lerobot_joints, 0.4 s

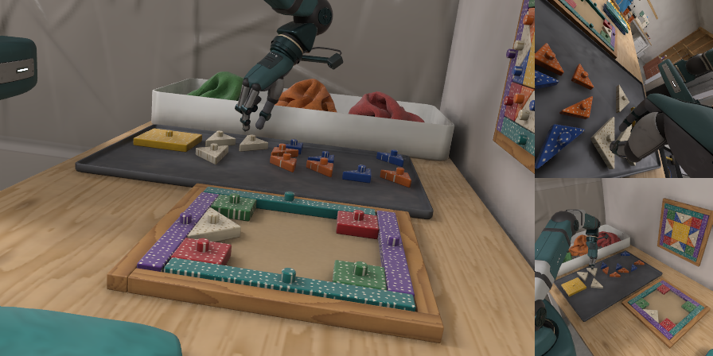R joints -40 66 52 101 162, 475 344 841, -16 11 -98, -58 -81 0, 11, tips 15 29 124, 15 65 125, 6 44 74. Torso joints 591. Base. Camera 586 -661 1033, -7 96 -28, 99 10 9
{"j1.pos": -40.0, "j2.pos": 65.6, "j3.pos": 52.2, "j4.pos": 100.7, "j5.pos": 161.8, "grip.pos": 11, "thumb_x.pos": 14.9, "thumb_y.pos": 28.9, "thumb_z.pos": 124.0, "index_x.pos": 15.2, "index_y.pos": 65.2, "index_z.pos": 125.0, "middle_x.pos": 6.2, "middle_y.pos": 43.7, "middle_z.pos": 73.9, "t1.pos": 590.9, "forward.pos": 0.0, "left.pos": 0.0, "turn_left.pos": 0.0}

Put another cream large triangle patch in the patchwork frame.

{"j1.pos": -39.9, "j2.pos": 66.3, "j3.pos": 51.2, "j4.pos": 101.4, "j5.pos": 161.9, "grip.pos": 11, "thumb_x.pos": 15.0, "thumb_y.pos": 28.8, "thumb_z.pos": 124.0, "index_x.pos": 14.9, "index_y.pos": 64.5, "index_z.pos": 124.9, "middle_x.pos": 5.8, "middle_y.pos": 43.8, "middle_z.pos": 73.6, "t1.pos": 590.9, "forward.pos": -0.1, "left.pos": 0.0, "turn_left.pos": 0.0}
